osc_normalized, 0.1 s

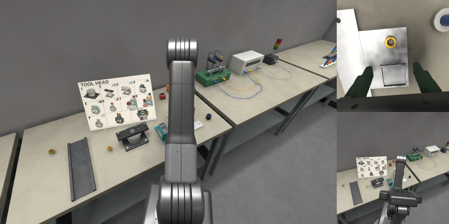R 629 1 26, 0 0 -100, 80 60 0, 69. Base. Camera -85 12 736, 72 10 -68, 14 -99 0

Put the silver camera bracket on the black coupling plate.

[0.001, 0.001, -0.009, -0.001, 0.004, 0.000, -0.25, 0.000, 0.000, 0.000]
